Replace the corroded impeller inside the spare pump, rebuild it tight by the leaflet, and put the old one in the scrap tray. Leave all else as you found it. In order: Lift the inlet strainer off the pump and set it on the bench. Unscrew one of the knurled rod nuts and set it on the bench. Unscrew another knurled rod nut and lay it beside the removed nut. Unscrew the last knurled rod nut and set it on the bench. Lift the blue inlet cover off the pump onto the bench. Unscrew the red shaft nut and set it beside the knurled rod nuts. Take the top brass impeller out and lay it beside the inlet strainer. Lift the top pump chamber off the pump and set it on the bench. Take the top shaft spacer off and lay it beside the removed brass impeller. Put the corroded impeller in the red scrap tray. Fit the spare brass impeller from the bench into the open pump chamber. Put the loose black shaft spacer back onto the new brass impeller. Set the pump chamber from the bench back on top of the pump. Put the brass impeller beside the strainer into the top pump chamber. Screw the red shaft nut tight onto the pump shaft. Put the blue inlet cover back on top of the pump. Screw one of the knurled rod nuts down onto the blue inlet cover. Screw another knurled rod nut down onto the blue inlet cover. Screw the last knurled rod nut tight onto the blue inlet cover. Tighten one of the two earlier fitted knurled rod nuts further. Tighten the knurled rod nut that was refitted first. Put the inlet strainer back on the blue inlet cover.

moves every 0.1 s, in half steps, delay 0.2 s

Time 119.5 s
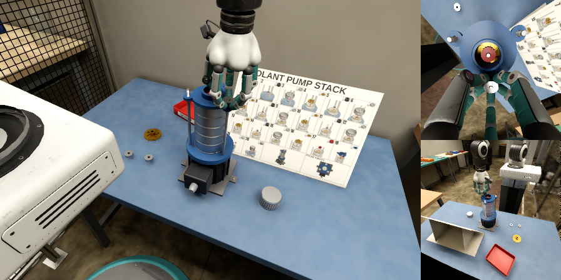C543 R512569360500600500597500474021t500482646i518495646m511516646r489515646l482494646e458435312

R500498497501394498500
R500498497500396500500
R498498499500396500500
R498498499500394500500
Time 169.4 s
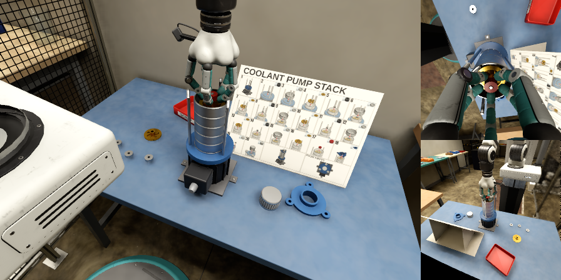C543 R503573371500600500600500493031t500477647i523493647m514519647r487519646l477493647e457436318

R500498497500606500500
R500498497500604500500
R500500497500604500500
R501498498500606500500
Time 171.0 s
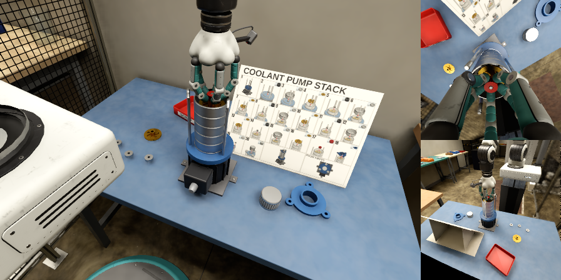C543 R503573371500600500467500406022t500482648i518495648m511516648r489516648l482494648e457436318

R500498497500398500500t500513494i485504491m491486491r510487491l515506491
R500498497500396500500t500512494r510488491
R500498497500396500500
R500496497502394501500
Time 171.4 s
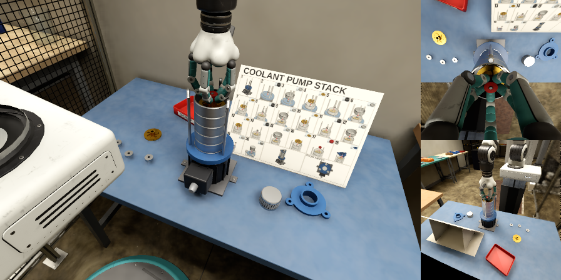C543 R503573371500600500534500406020t500483647i517495646m510515647r489514647l483494647e457436318

R500498497502394501500
R500498497500396500500
R500496497500394500500
R500498497500394500500
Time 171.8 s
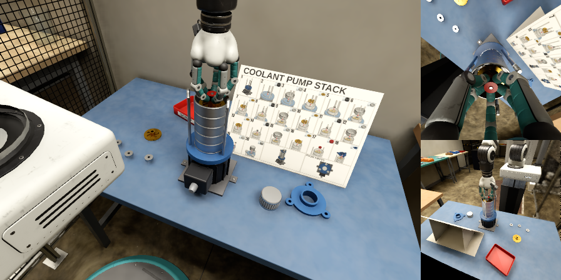C543 R503573371500600500586500449019t500483647i517495646m510515647r489514647l483494646e457436318

R500498497500396500500
R500496497500396500500
R500498497500394500500
R500498497500394500500
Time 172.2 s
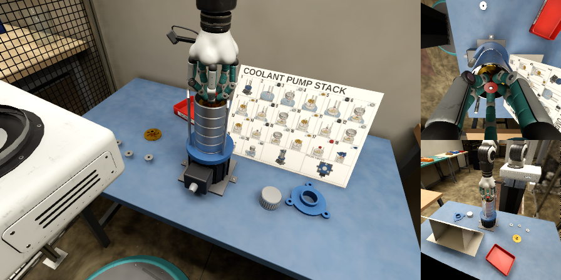C543 R503573371500600500594500534019t500483647i517495646m510515647r489514646l483494646e457436318

R500496497502394501500i486503492m492486491l514507492
R500498497502394501500
R500498497500396500500
R500496497500396500500
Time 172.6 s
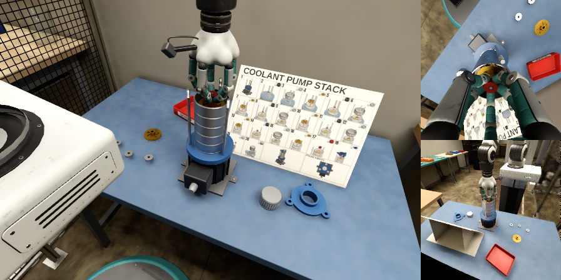C543 R503573371500600500541500591019t500483647i517495646m510515647r489515646l483494647e457436318

R500496497500394500500
R500498497501394498500
R500498497501394498500
R500496497500396500500
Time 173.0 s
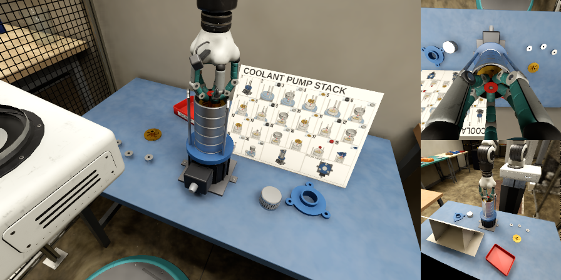C543 R503573371499600500474500597019t500483647i517495646m511515647r489515646l483495646e457436318

R500498497500396500500
R500498497502394501500
R500496497500394500500
R500498497500398500500
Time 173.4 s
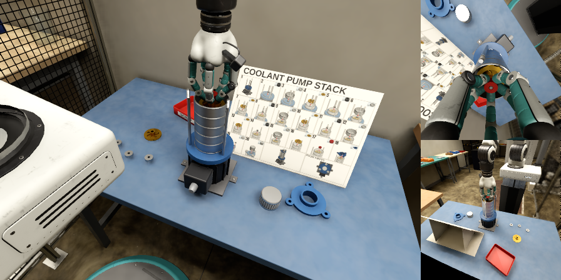C543 R503573371500600500409500540019t500483647i517495646m511514647r489515646l483495646e457436318

R500498497500406500500
R500496497500420500500t500508496i490502495m495491494r506492495l509504495
R500498497500442500500t500502499i498500499m499498499r502498499l502501499
R500498497500464500500t500499500i501500500m500501500r500501500l499500500
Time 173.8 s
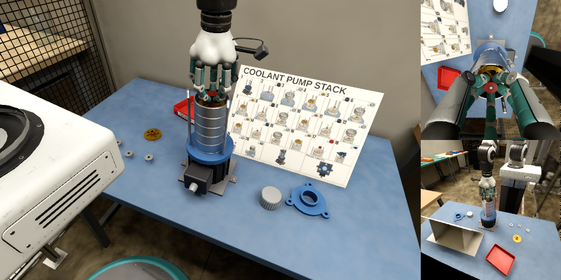C543 R503573371500600500403500474019t500483647i517495646m511514647r489515646l483495647e457436318

R500498497500484500500
R500498497t500499500m501500500r500500499l499500500
R500498497502500501500i501499500m501500500r500501500
Rt500496499i503498499m503502499r498503499l497499499
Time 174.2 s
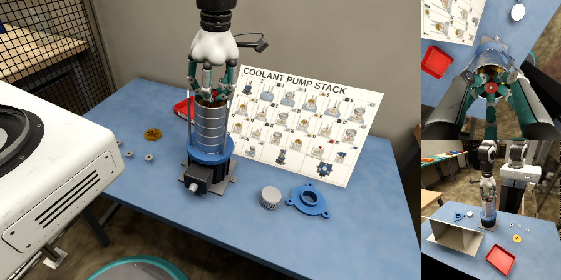C543 R503573371500600500420500440023t500481647i518495647m511516647r489516647l482494647e457436318

R500498497500500500500t500495499i505498499m502503499r497504499l496499499
Ri503499500r498503500l497499500
Rt500499500r499501500
R500498497500504500500
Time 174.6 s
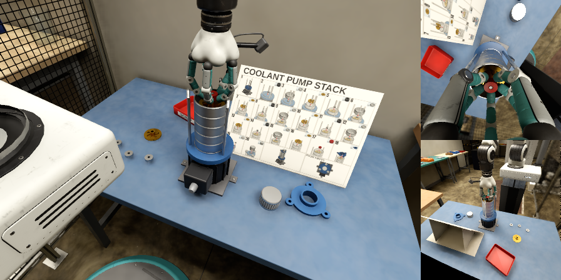C543 R503573371500600500420500440028t500478646i521493646m513517646r487518646l479493646e457436318

R500498497500516500500r500499500
R500498497500534500500
R500500497500558500500
R500500497500578500500
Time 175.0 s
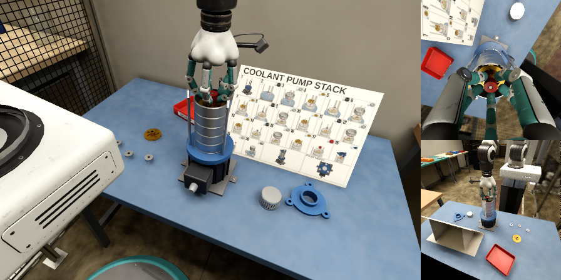C543 R503573371500600500417500444031t500477646i523493646m514519646r486519646l477493647e457436318

R500498497500592500500
R500498497500600500500
R500498497500606500500
R501498498500606500500
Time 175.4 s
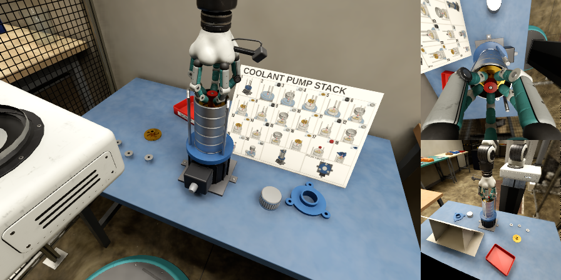C543 R503573371500600500400500495031t500477646i523493646m514519646r486519646l477493647e457436318

R500498500500606500500
R498500499500606500500
R500500497500606500500
R500498497500604500500
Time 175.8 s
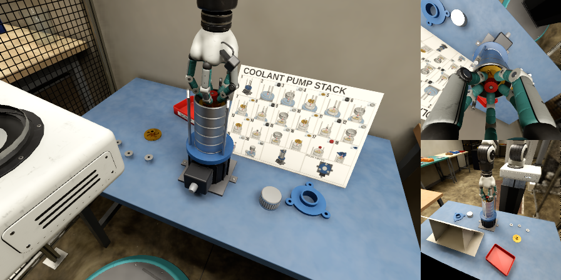C543 R503573371500600500427500568031t500477646i523493646m514519646r486519646l477493647e457436318

R500498497500604500500
R500498497500606500500
R500498497500606500500
R500498497500606500500
